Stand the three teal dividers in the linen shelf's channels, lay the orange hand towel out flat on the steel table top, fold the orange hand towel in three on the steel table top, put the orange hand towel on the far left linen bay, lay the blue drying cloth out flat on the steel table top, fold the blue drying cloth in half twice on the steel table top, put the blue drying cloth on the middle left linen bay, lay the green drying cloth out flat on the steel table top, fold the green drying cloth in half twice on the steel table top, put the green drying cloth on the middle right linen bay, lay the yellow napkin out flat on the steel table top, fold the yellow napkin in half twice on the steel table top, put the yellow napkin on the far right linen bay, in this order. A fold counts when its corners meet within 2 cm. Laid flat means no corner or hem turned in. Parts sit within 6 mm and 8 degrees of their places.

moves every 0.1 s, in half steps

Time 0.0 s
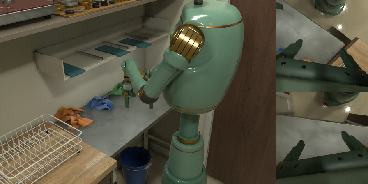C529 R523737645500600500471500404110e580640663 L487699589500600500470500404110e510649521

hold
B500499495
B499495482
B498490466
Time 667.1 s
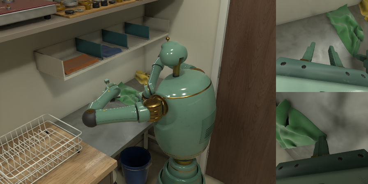C529 R502763671473589536554545429000e544682711 L450728649482567572597499524040e438694540

R504504466492500494500 L494498483
R504504468492500494500 L494498483
R506504467492500494500 L493498481
R506502466493500496500 L493498481
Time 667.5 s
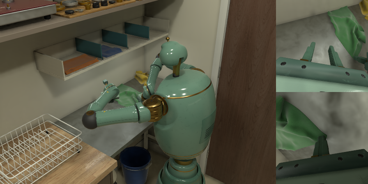C529 R503763664477592531556539427000e540682708 L449727645482567572597500524040e439694535

R504502466493500496500 L493498481
R502502468492500494500 L493498481
R504502468492500494500 L493498481
R504504468493500496500 L494498483
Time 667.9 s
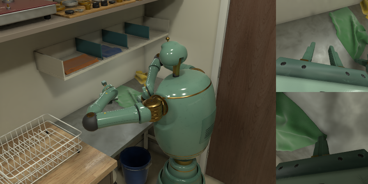C529 R503763658480594527557534425000e537682705 L447727641482567572597500524040e440693531

R503502470493500496500 L494498485
R503502472493500496500 L495498487
R502502477495500497500 L495498489
R502502483497500497500 L498498492
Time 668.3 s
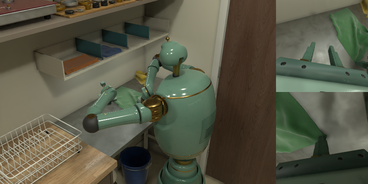C529 R504763652483596523558529424000e534682703 L446727638482567572597500524040e442693527

L499498496
hold
hold
hold
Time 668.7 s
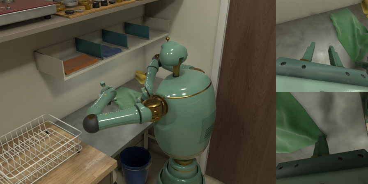C529 R504763651484596522558527424000e534682702 L446727637482567572597500524040e442693527

R500498500e500490498 L502496500
R502486500e502468491 L502484500500500502500e502492500
R502470500500500502500e505444486 L502468500e506482499
R502454500e508430483 L503454497e508474498
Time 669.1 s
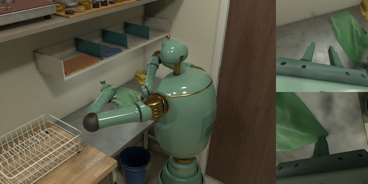C529 R504759651483596522558528424000e534676700 L446722637482567572597500524040e442691527

R502448500e511428485 L503448497e508470500
R500454500e511438487 L502454500e508468500
R500458500e510444489 L500458500e508466500
R502462500e510450489 L500462500e508466498
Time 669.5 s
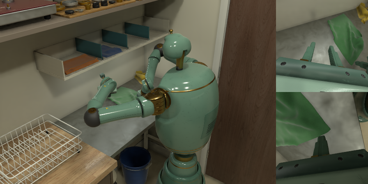C529 R504749651483596522558528424000e536662697 L446712637482567572597500524040e444684526

R502458500e510450489 L500460500e508466500
R500456500e510448489 L500458500e508464500
R500458500e508448490 L502458500e508464500
R500458500e507446488 L502456500e508462500
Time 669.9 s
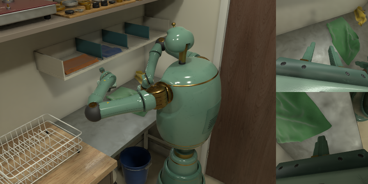C529 R504740651483596522558528424000e538650695 L446703637482567572597500524040e446676526

R500458500e507446488 L500458500e508464500
R500464500e505450488 L498466500e508468500
R502480500e501466489 L500482500e506480500
Re500482494 Le502494501
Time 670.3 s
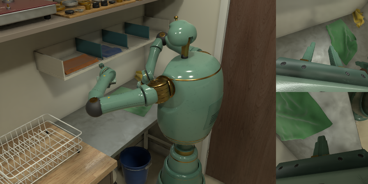C529 R504733651483596522558528424000e539640692 L446697637482567572597500524040e447669526

hold
hold
L500496500500500500500
hold
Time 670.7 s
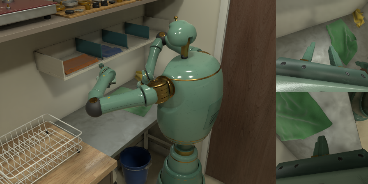C529 R504734651483596522558528424000e539639692 L446697637482567572597500524040e447670526

L502498500500498498500
R503498505 L507502502501494496500
R507498511500498500514 L511504503500490494500
R512498515500498500506 L517508504502484491500
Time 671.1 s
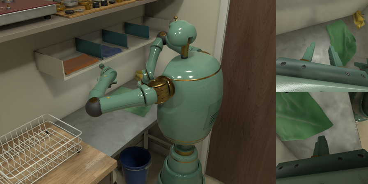C529 R504733652483596522559528424000e540639693 L447698638481567572596497528040e447670527

R513498519500498500508 L522510505503478489500
R514498523500496500500 L524514506505474486500
R515496525500496502500 L527516508504472484500
R517496525502496501500 L527516508502472485500
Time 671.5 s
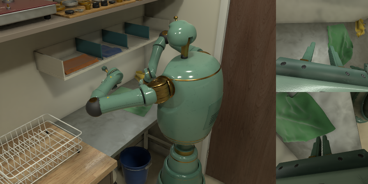C529 R507733658482596522560529426006e545639698 L452701640474567569587485547040e447672532

R517498525502496501504 L527514510502472485500
R516498523 L525514510504472484500
R514498523500496500500 L525516508504472484500
R516500523502496500500 L524518506504470483500
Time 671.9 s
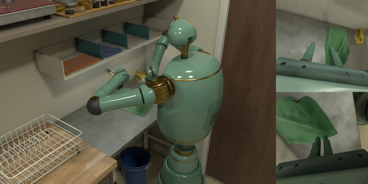C529 R511733663481596522563529428010e550639702 L458705641468569565572474564040e446675539

R517500525502496501504 L524516506504470484500
R515498525502496501500 L524516506504472484500
R515498525500496502500 L527516508504472484500
R515498525500496502500 L527516508502472485500
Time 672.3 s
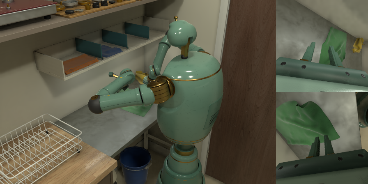C529 R514733668479595522564531430014e556639706 L463708643462571560553464577040e446679548

R517498525502496501505 L527514508502472485500
R516498523502496500500 L527514508504472483500
R514498523502496500500e535512522 L526516506504472483500
R516498523e539518525 L526516506504472484500
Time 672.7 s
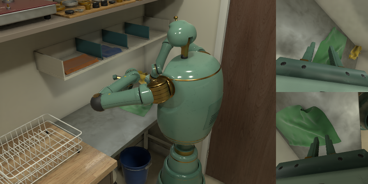C529 R517732674478595523566532432019e563640711 L468712645459574553531456584040e448681557

R517498525500498502504e541518523 L529516507502472485500
R517500525500496502500e543516522 L529516507502472485500e515512542
R517500525502496501503e545522522 L528516505504472484500
R519500526502496501500e551532522 L528520505504470483500
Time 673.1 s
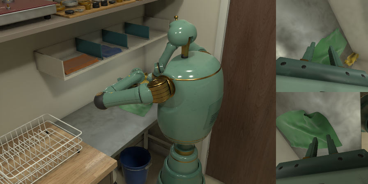C529 R521732679476594523568533434026e572645715 L474716646458578547507452587040e450684566

R517496527502496501500e553528520 L527514508504470484500
R517500527500496502500 L528516505504472484500
R515500527500496502504 L526514506504472484500
R513498526502496500500 L526516506502472485500
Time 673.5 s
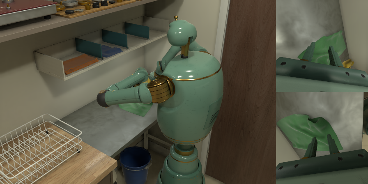C529 R524732685474594523570534437030e583649719 L480719648458581540482449584040e453685574

R514498523502496500503 L528516505502472485500
R514498523e543518508 L529516507504472483500
R517498525500496502500e551526506 L529516507504472483500
R517498525502496501500e544518503 L529516507504472484500
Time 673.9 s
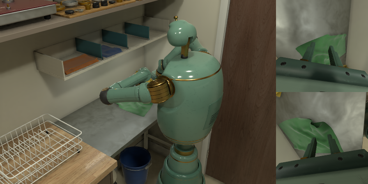C529 R527732691473594523571535439033e592652720 L486723650460586533459451577040e456685580

R516498523502496501504 L531516507504472484500
R514498523502496501500 L530518505504472484500
R514498523 L528516505504472484500
R514498523500498502500 L527512508502476485500
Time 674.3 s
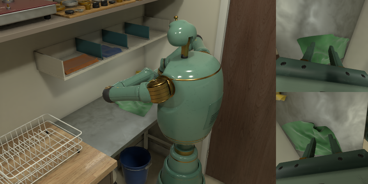C529 R530732696472593523572536441037e601654720 L492727651464589528438455564040e460685586

R511498520500496502503 L524510506503480487500
R510498514 L517508504504484491500
R507498511 L511506501502488493500
L504504501
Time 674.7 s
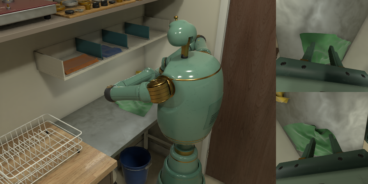C529 R532731699471593523573537442040e607655720 L496729652467591526429458556040e461686589

hold
hold
R494506501500500498503 L504508499497500497500
R486512503500500498493 L509518502497498495500e508520500
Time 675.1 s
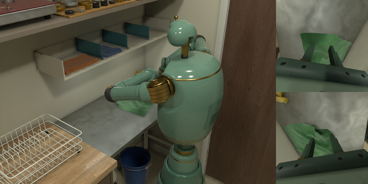C529 R531733700472593522573536442042e606655720 L496730652468592524428460556040e462686589

R479516507500500498500 L512526505496496491500
R476520510499500496494 L514534507493496489500
R474524511499500496500 L518538506491496488500
R472528511499500496494 L517540504490494486504
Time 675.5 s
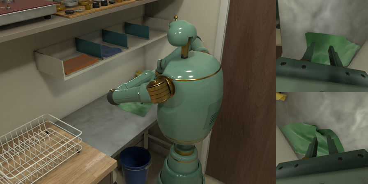C529 R525737702474594522574534442021e599656721 L500738654475595518423469556040e465691590

R476530512499500494500 L517540504490494486500
R478532512499500494493 L517540504490496486500
R480532509499500496500 L517538502492496485500
R481532507499502496495 L515538500492494485500
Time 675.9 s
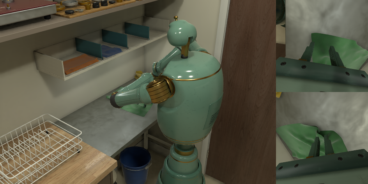C529 R521745704478595521575530441008e591658721 L503747655485598510418482554044e469697590

R483532504499502496500 L513536501490494486500
R484532502499500496492 L513536501490494484503e518526497
R488534501499500496500 L510534499492494485500e517526496
R492534500499500496500 L507534496492494485496
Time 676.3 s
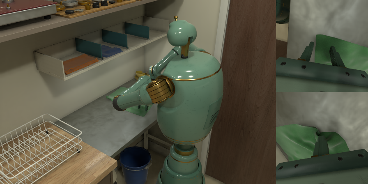C529 R518752705481596520576527441000e584662720 L505754655495600503415494551047e472702590

R492536500499500496500 L503532497493496489500
R494536500 L502530500494498493500
R495534497e480514495 L502528500497500497500
R497530497 L502522500500500498500
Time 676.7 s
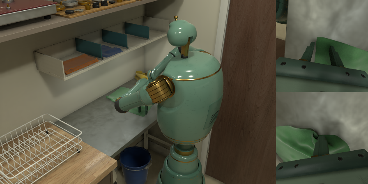C529 R516760705483597520576525441000e580666719 L506761655501600499413501550043e475705590

R497524497 L500516498
R497518497 L500512498
R500508498 L500506500
R502504500 L500502500500500498500
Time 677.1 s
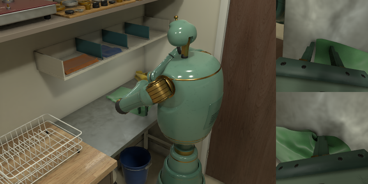C529 R515763704483596520576526441000e578668718 L506764655501600499413502550043e476706589

hold
L500498500500500500500
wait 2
R506504499
R511504495
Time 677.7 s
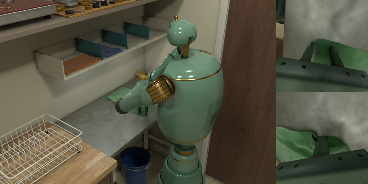C529 R515763704483596520576526441000e578668718 L506764655502600498413502550043e476706589

R517504494
R521504493
R523504492
R525504492
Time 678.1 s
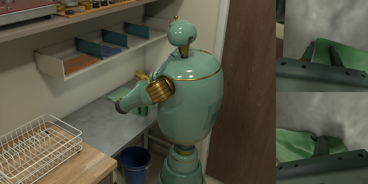C529 R519763703483596520576526441000e581668719 L506763655502600499413502550043e476706589

R525504492
R527504493e521510503
R525506494e525516502
R526506495e525516502
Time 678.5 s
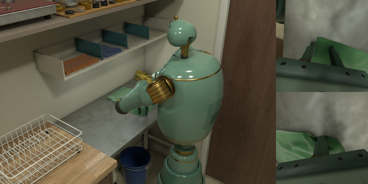C529 R523763701483596520576526441000e585669719 L506763655502600499413502550043e476706589

R526504495500502498500e521508501 L500500500
R526504497500504498500
R524504498500506498500
R525504500500506498500
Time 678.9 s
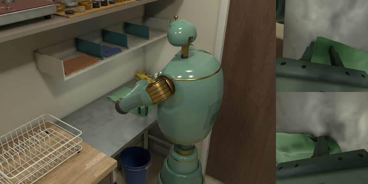C529 R528763701483597520575526439000e590670720 L505764655502600499413502550043e476706589

R525504502500508500500
R526504504500508500500
R526504506501508498500
R527504508501508498500
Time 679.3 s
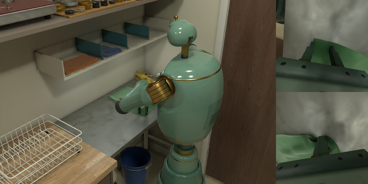C529 R533763702485597521571526435000e594670720 L506764655502600499413502550043e476706589

R527504508500508498500
R525504508500508498500
R518504508500506500500
R514504505500504500500
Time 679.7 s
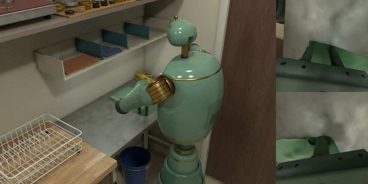C529 R537763703486597522568526431000e598670720 L506764655502600499413502550043e476706589

R509504502
hold
hold
R504492501 L500492500
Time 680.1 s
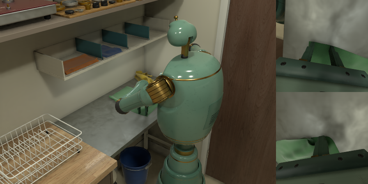C529 R538763704486597522567525431000e599670720 L505763655502600498413502550043e476706589

R504482501 L502484500
R500474500501496498500 L500482500
R498474500501490498514 L500484498
R500484498500480498507 L500490500
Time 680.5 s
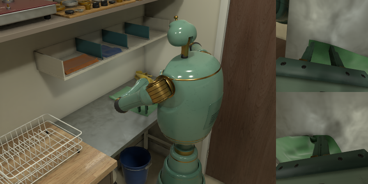C529 R538759704486597522570525433000e601668720 L505760655502600499413502550043e475705589

R500490498499472496508 L500494500500500502503
R500494498499468494500 L502496500
R500496498499466494506 L502496500500500502496
R500496498499466496500
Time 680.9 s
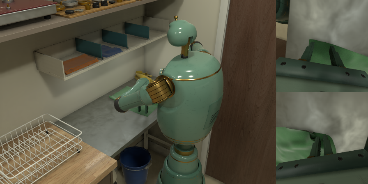C529 R538757703485597517586521454010e602666720 L506759655500600499413501550042e474704590

R500496498499468496500e512504499 L502496500502502500497
R500496498499468496500e510504499
R500496498499468494505e506500499 L502496500500500502500
R500496498499466494500e502496500 L504496499
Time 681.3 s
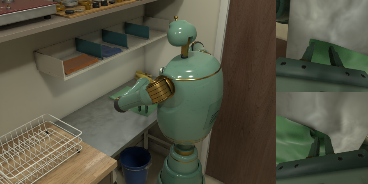C529 R538756703485598512596517476015e604666720 L506758655500600500414500550041e474704590

R500498498499466496503e500494500
R500498498499466496500 L504498499
R500496498499468496500 L504496501502500501500
R500498500499468494500 L506498500
